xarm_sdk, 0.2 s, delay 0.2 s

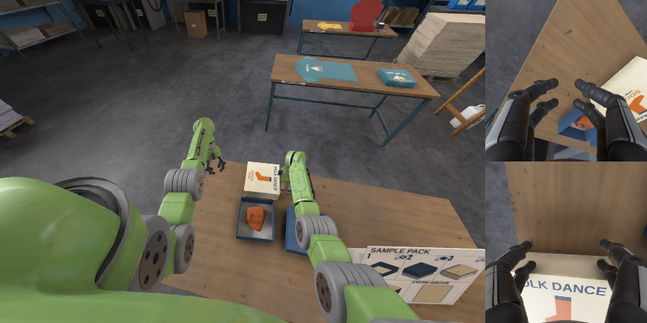R 620 -63 56, 14 2 -99, -97 -18 -14, 105, tips 19 -60 147, 18 60 147, -18 60 147, -18 -60 147. L 541 308 140, -15 -15 -98, 67 -74 2, 24, tips 18 20 146, 18 -20 147, -18 -20 147, -18 20 146. Base. Camera 107 24 855, 58 18 -79, 30 -96 0
right.set_servo_cartesian([619.6, -62.9, 56.0, -172.2, -0.4, -79.6])
right.set_gripper_position(705)
right.move_thumb(18.7, -60.4, 146.6)
right.move_index(18.4, 60.1, 146.6)
right.move_middle(-18.4, 60.0, 146.7)
right.move_ring(-18.4, -60.0, 146.6)
left.set_servo_cartesian([541.5, 308.4, 140.4, 179.1, 12.4, 41.8])
left.set_gripper_position(161)
left.move_thumb(18.5, 20.1, 146.4)
left.move_index(18.4, -19.7, 146.7)
left.move_middle(-18.4, -20.1, 146.5)
left.move_ring(-18.4, 19.9, 146.3)
base.move(0.0, 0.0, 0.0)

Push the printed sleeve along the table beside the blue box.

right.set_servo_cartesian([619.2, -64.4, 56.1, -172.2, -0.3, -79.6])
right.set_gripper_position(704)
right.move_thumb(18.7, -60.5, 146.6)
right.move_index(18.4, 59.7, 146.4)
right.move_middle(-18.4, 59.8, 146.6)
right.move_ring(-18.4, -60.1, 147.0)
left.set_servo_cartesian([542.0, 307.8, 140.1, 179.0, 12.2, 41.6])
left.set_gripper_position(162)
left.move_thumb(18.5, 20.0, 146.5)
left.move_index(18.4, -20.6, 147.2)
left.move_middle(-18.4, -20.3, 147.1)
left.move_ring(-18.4, 20.5, 146.4)
